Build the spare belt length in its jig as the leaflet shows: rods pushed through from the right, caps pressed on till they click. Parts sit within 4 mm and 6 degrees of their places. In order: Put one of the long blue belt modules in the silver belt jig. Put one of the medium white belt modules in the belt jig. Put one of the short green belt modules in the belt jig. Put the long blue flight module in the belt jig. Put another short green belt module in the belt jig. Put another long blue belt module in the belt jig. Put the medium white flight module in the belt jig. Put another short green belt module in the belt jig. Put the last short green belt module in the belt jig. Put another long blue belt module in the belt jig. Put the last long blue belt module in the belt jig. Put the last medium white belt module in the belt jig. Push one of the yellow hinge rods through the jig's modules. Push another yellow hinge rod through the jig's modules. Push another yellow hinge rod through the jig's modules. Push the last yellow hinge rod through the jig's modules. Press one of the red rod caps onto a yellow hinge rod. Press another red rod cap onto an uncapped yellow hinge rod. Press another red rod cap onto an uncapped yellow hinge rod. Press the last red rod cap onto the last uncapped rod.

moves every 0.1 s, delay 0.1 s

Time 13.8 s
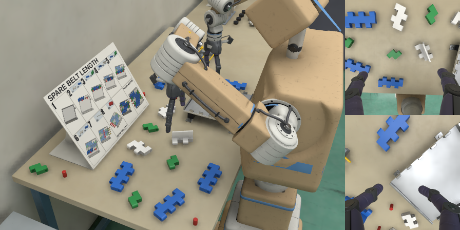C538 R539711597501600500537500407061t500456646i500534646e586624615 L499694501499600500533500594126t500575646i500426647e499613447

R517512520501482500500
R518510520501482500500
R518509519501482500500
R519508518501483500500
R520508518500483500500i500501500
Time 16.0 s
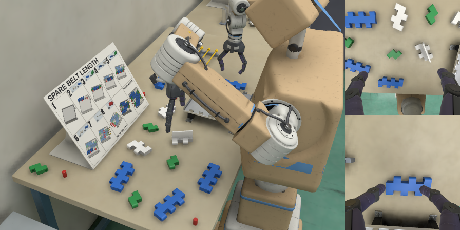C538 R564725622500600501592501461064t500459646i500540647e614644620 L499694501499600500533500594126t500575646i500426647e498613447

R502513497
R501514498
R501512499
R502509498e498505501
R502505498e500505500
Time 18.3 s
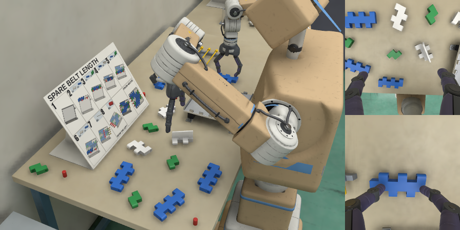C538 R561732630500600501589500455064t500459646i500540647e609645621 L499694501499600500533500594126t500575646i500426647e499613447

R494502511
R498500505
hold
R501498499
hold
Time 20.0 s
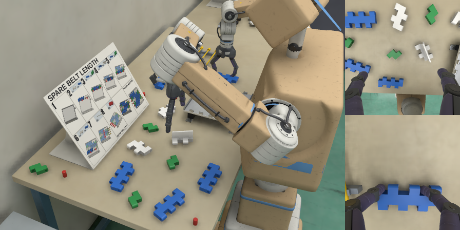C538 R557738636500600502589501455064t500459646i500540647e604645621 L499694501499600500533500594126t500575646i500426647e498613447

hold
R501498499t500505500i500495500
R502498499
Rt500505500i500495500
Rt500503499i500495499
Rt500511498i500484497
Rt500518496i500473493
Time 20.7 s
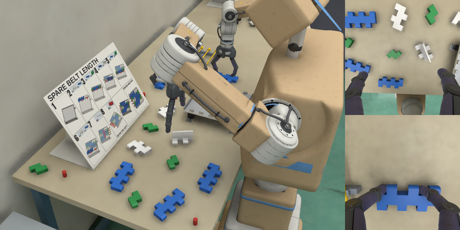C538 R558738636500600501589501455056t500464646i500537647e604646621 L499694501499600500533500594126t500575646i500426647e498613447

Rt500519496i500473493
Rt500517496i500475494
Rt500514497i500481496
Rt500510498i500486497
Rt500508499i500489499
R501492498t500506499i500491499
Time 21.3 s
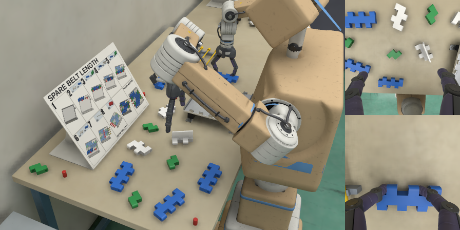C538 R558738636500600502589501455052t500465646i500535646e604646621 L499694501499600500533500594126t500575646i500426647e498613447

R500481498i500491499
R498473494500502500500
R495470489500506500500t500507499i500489498
R492472484500511500500i500488498
R490476480500515499500
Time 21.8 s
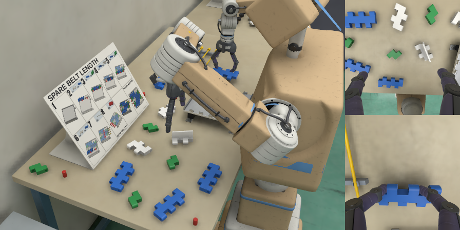C538 R557729634500600502587501452054t500465646i500536647e606644621 L499694501499600500533500594126t500575646i500426647e498613447

R489480476500517499500
R488483473500518500500
R489485472499518500500
R489488472499518500500e486487498
R489492471499518500500e484485497
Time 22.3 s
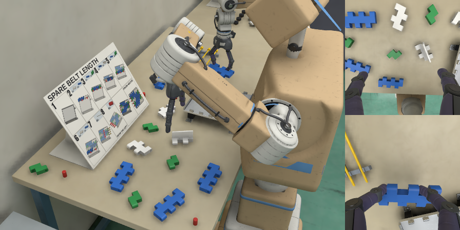C538 R551720622500600502570501428054t500465646i500535647e602640621 L499694501499600500533500594126t500575646i500426647e498613447

R488496470500518500500e482487497
R488498469500518500500e480491497
R488499470499518500500e480494497
R489499470499518500500
R490499470499518500500
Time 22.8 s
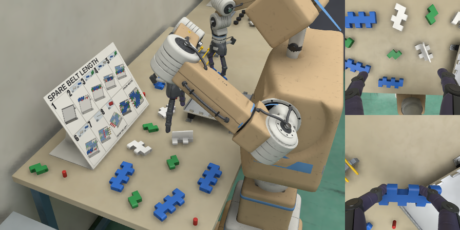C538 R545718608501600502543501410053t500465646i500535647e593634619 L499694501499600500533500594126t500575646i500426647e498613447

R490499470499518501500
R489499470500519500500
R489500471500518500500
R489500470499518500500
R490500470499518500500i500490498
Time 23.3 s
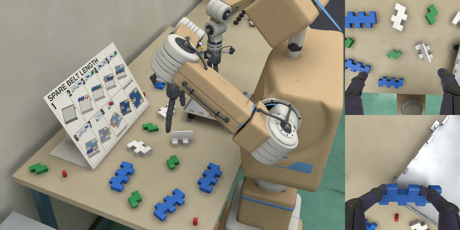C538 R539719593502600502512501401053t500465646i500535647e581632616 L499694501499600500533500594126t500575646i500426647e498613447

R491499470500518500500e476495489
R491499470500517501500e476495487
R489500469500517501500e475497487
R488500468499518500500e473499485
R487500469499519500500e473500484
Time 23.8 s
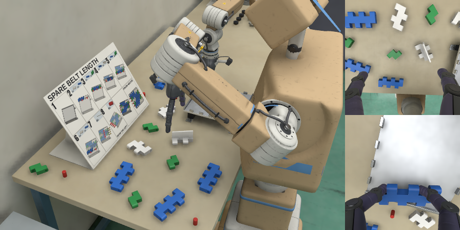C538 R533720578502600501481501402053t500465646i500535646e569630610 L499694501499600500533500594126t500575646i500426647e499613447

R489500473499516500500e477500485
R493499479500512500500
R497498487500508500500
R499498494
hold
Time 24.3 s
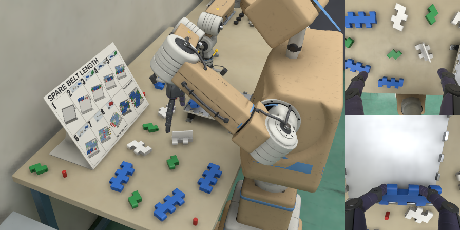C538 R528720566502600500457501410053t500465646i500535646e558629604 L499694501499600500533500594126t500575646i500426647e499613447

hold
hold
R501499498
R501501499500499501500
R501503499
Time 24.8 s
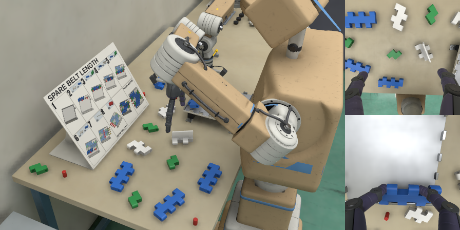C538 R528721566502600500457501410053t500465646i500535646e558629603 L499694501499600500533500594126t500575646i500426647e499613447

R502504499
R502503498
R502503499
R501504499
R501504500
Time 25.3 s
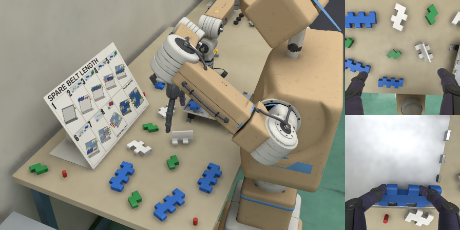C538 R529723566502600500457501410053t500465646i500535646e558631604 L499694501499600500533500594126t500575646i500426647e499613447

R500503500
R500502499
R501501498
R501500498
hold
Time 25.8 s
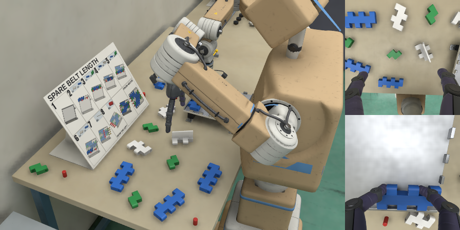C538 R529725566502600500457501410053t500465646i500535646e557633604 L499694501499600500533500594126t500575646i500426647e499613447

R501499498
hold
Ri500490499
Rt500506499
R500499499i500491499
R499499499
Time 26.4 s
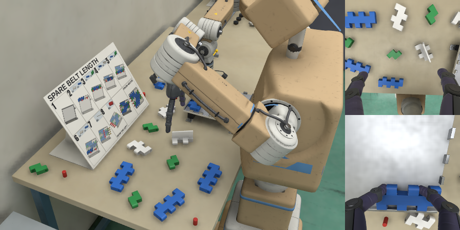C538 R529725566502600500457501410053t500465646i500535647e557633604 L499694501499600500533500594126t500575646i500426647e499613447

R499500499
hold
R500500499
Ri500492499
R501498499
hold
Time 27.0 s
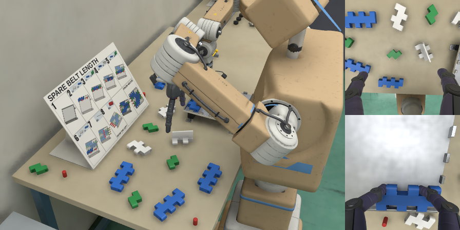C538 R528726566502600500457500410053t500465646i500535646e557633604 L499694501499600500533500594126t500575646i500426647e499613447

hold
hold
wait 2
Rt500505500
R500499498t500502500i500496500
Rt500499500i500501500
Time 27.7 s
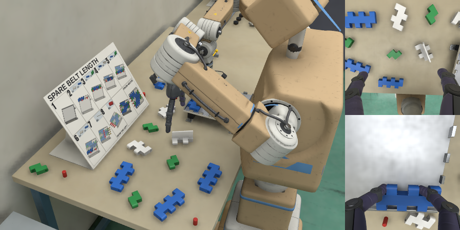C538 R528726566502600500457501410053t500465646i500535647e557633604 L499694501499600500533500594126t500575646i500426647e499613447

Rt500498500i500503500
Rt500497500i500504500
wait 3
Ri500503500
hold
hold
R501497498i500503500
R500496498i500504500
R500495498
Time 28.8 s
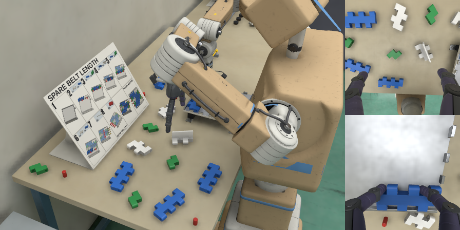C538 R528726566501600500457500410060t500461646i500538647e557633604 L499694501499600500533500594126t500575646i500426647e499613447

R500495498
R501495499
R501494499
R501492500i500499500
R500489500i500498500
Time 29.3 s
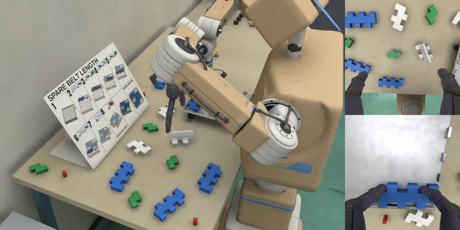C538 R528724566501600500457500410063t500461646i500541647e557632604 L499694501499600500533500594126t500575646i500426647e499613447

R500487499
R501486498e502488497
R501490498i500499500
hold
hold
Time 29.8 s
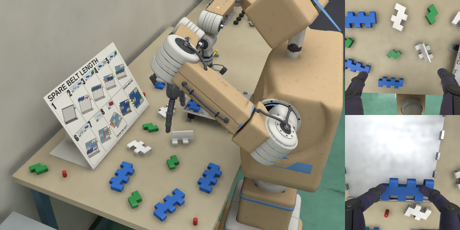C538 R528719566501600500457500410061t500461646i500539647e559628603 L499694501499600500533500594126t500575646i500426647e499613447

hold
hold
R492498497500503500500t500496500i500503500
R483499496500507500500
R472499495500511500500
R464499495500514500500
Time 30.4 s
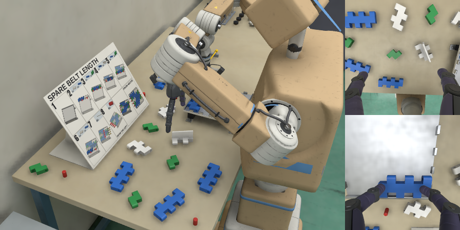C538 R525718566502600500455500411064t500459646i500540647e557628602 L499694501499600500533500594126t500575646i500426647e499613447

R460500495501516500500
R462501494501515501500
R465506493500514501500
R468513493500511501500
R473522494501508501500
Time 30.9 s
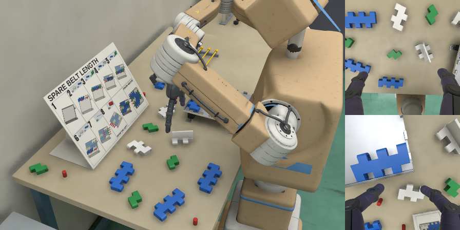C538 R505720563503600499432501427067t500458646i500542647e545631591 L499694501499600500533500594126t500575646i500426647e499613447

R478527494501506502500e483518480
R484525495500504502500
R489517497500502501500
R495508498500501501500
hold
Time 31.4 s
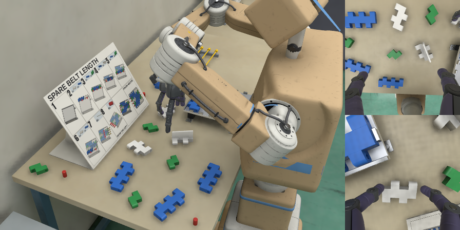C538 R494732561502600499425501434067t500457646i500542647e538639582 L499694501499600500533500594126t500575646i500426647e499613447

hold
R501499499
hold
R501501499
R501503499501501500500
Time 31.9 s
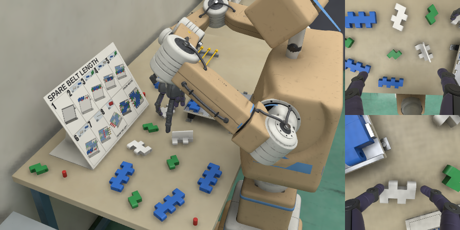C538 R493733561501600499425500434067t500457646i500542647e537640582 L499694501499600500533500594126t500575646i500426647e499613447

R501505499
R501505499
R501504500
R501504500
R501505500
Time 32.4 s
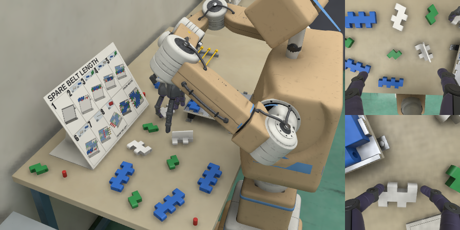C538 R493736561501600500424501435067t500457646i500542647e537641581 L499694501499600500533500594126t500575646i500426647e499613447

R501505500
R501504500
R501502499
hold
hold
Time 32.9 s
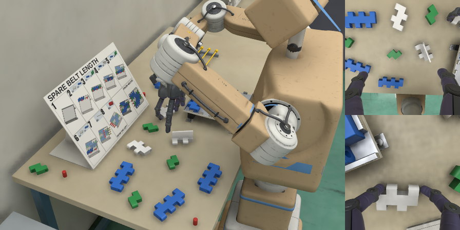C538 R493738561501600500424501435067t500457646i500542647e537643581 L499694501499600500533500594126t500575646i500426647e499613447

hold
hold
R502499499i500501500
hold
R502499500
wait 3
Rt500509500i500490500
Rt500505500i500492500
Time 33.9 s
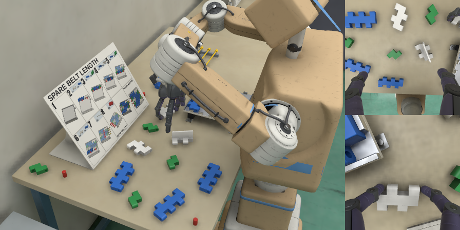C538 R493738561501600500424501435068t500457646i500543646e537643581 L499694501499600500533500594126t500575646i500426647e499613447

Rt500515497i500477496
Rt500526493i500462488
Rt500531490i500458484
Rt500529491i500460485
hold
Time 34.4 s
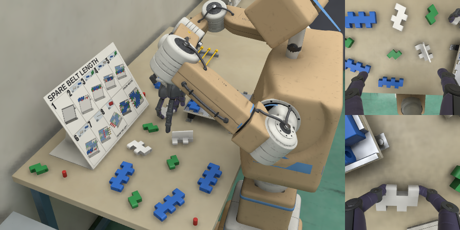C538 R493739561501600500424501435050t500466645i500533646e537644581 L499694501499600500533500594126t500575646i500426647e499613447

Rt500527492i500462486
Rt500526492i500463487
Rt500525493i500464488
Rt500524493i500465488
R501495499i500465489
R501486499i500466489
R502475500t500523494
R503463500
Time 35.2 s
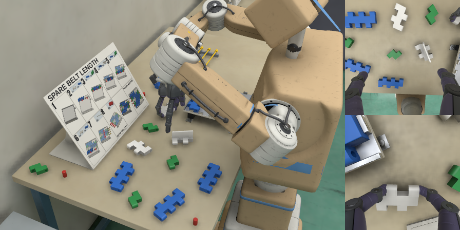C538 R493737561501600500424501435050t500467645i500534646e537642582 L499694501499600500533500594126t500575646i500426647e499613447

R507459503500498500500
R517462509500495500500
R527472516500491499500e520478522
R534482519500489499500
R538488520500488499500
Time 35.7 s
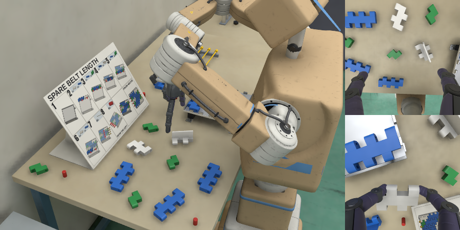C538 R501718566501600500430501428050t500467645i500534646e544630589 L499694501499600500533500594126t500575646i500426647e499613447

R541491521500487499500
R541493521500488499500
R541498520500489499500
R541501518500490499500
R542504516500491499500
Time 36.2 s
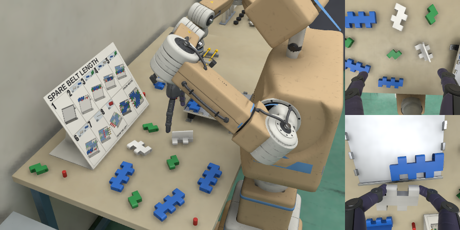C538 R521716577501600500447500415050t500467645i500534646e560627605 L499694501499600500533500594126t500575646i500426647e499613447

R539505513500493500500e531503518
R531504509500494500500
R521502506501496499500
R510500502
R503499500
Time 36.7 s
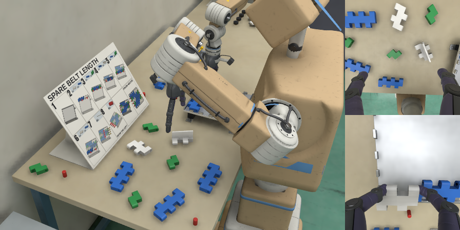C538 R537718583501600501456501410050t500467645i500534646e575629613 L499694501499600500533500594126t500575646i500426647e498613447

hold
hold
R500499499
R500501500499500501500
R499503501498500501500
R500504501
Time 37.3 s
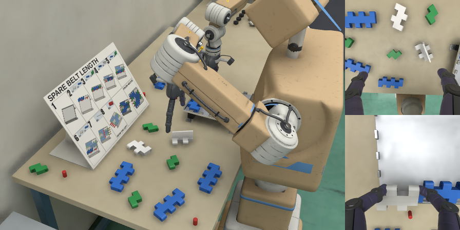C538 R537719584501600500456501410050t500467645i500534646e575629614 L499694501499600500533500594126t500575646i500426647e498613447

R500505500
R500505499
R501505499
R501505499500500501500
R501505499
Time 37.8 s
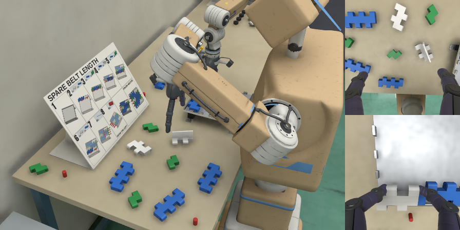C538 R536722585501600499456499410050t500467645i500534646e576632614 L499694501499600500533500594126t500575646i500426647e498613447

R502504498
R501504498500500500500
R501504499
R501498499
Rt500521495i500467490
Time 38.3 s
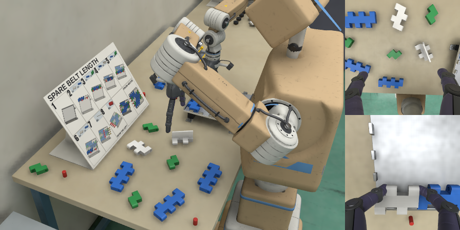C538 R537725584500600499456499410050t500467645i500534646e575633615 L499694501499600500533500594126t500575646i500426647e498613447

hold
hold
hold
hold
hold
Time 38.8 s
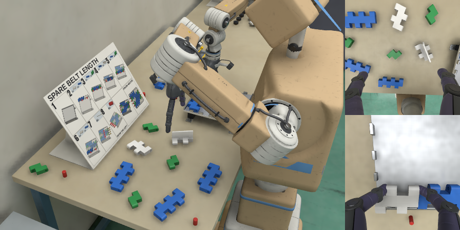C538 R537724585500600499456499410050t500467645i500534646e576633615 L499694501499600500533500594126t500575646i500426647e498613447

R500499498i500468490
R500499496t500520495i500469491
R499499496499500498500
R499499498497500494500
R499499499496500492500
R499499499496499492500
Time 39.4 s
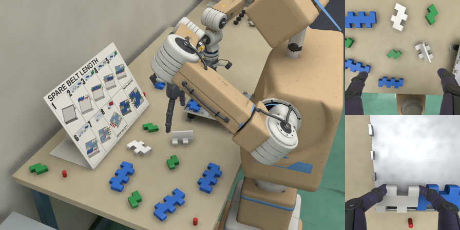C538 R536725584506600496456499410050t500467646i500533646e573633614 L499694501499600500533500594126t500575646i500426647e498613447

R499499499497499494500
R500499499499500497500
Rt500519495i500471491
hold
hold
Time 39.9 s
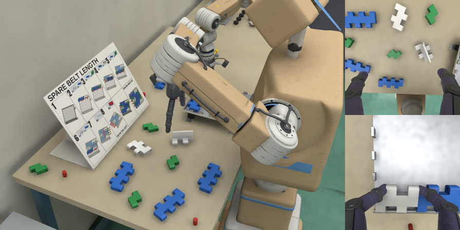C538 R536725584513599493456499410050t500467646i500533646e570633612 L499694501499600500533500594126t500575646i500426647e498613447

R501499498501500500500
R501501498501499500500
R501502498501499499500
R501501498
R501500499
R501501499
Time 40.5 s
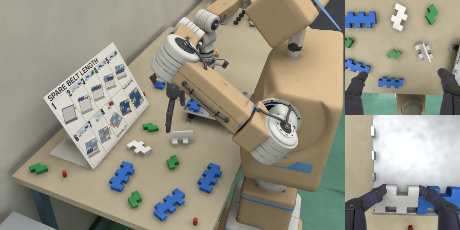C538 R536726584514599494457500410050t500467646i500533646e569634612 L499694501499600500533500594126t500575646i500426647e498613447

R501498499
hold
hold
hold
hold
hold
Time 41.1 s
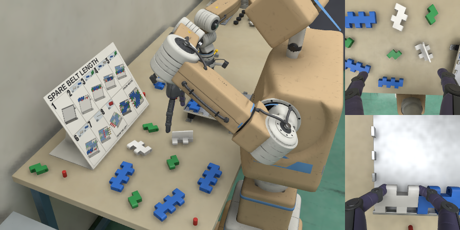C538 R536726584514599494457500410050t500467646i500533646e569634612 L499694501499600500533500594126t500575646i500426647e498613447

Rt500513497i500480495
Rt500503500i500495500
Rt500498500i500501500
Rt500497500i500503500
R501499498t500496500i500504500
hold
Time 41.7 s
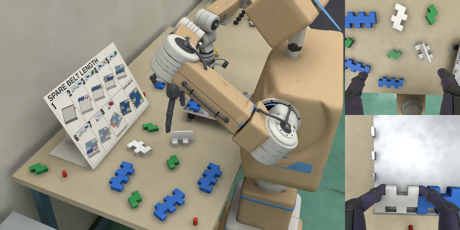C538 R536726584514599494457500410055t500463646i500536646e569634612 L499694501499600500533500594126t500575646i500426647e498613447

hold
Ri500504500
hold
Ri500505500
Ri500506500
Rt500499499
Ri500506500
Rt500500499i500507500
Rt500501500
Ri500507500
Ri500507500
R500498498
R500497498i500508500
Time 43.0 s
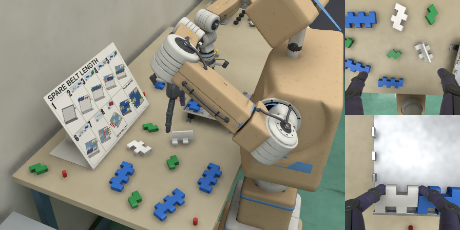C538 R536726584514599494457500410059t500461645i500537646e569634612 L499694501499600500533500594126t500575646i500426647e498613447

R500495497
R500495497
R501495498
R501494499
R501493498
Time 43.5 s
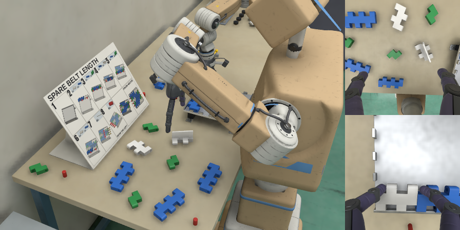C538 R536724584514599494457500410063t500462645i500541646e569633612 L499694501499600500533500594126t500575646i500426647e498613447

R500491498i500503500
R500489498i500501500
R500486499t500499500i500498500
R501486499t500499501i500496501e502489498
Ri500496501
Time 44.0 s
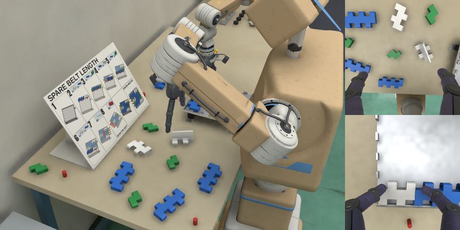C538 R536720584513599494457500410065t500462645i500543646e570631612 L499694501499600500533500594126t500575646i500426647e498613447

R501496499
Ri500498500
hold
R499498497t500508500i500492500 L499500497t500492500i500508500
R493498491501497501500t500512500i500488500 L492502492500498500500t500488500i500512500e498498495
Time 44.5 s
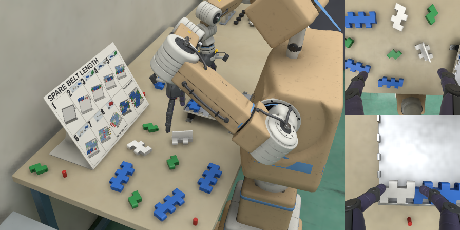C538 R536718584514599494457500410061t500461646i500539647e571628611 L499694501499600500533500594126t500574646i500426647e499613447

R485498485501495502500t500512500i500488500 L483505486500496500500t500489500i500511500e497495490
R477496478501493503500t500504500i500495500 L475507479500494500500t500491500i500511500e496495485
R471495473501491504500t500510497i500486496 L471510475500493500500t500494500i500511500e492500482
R469495472501490504500t500504500i500495500 L470510474501493500500t500495500i500511500e489505481
R469496472501490504500t500511497i500485496 L469510474501493501500t500495500i500511500
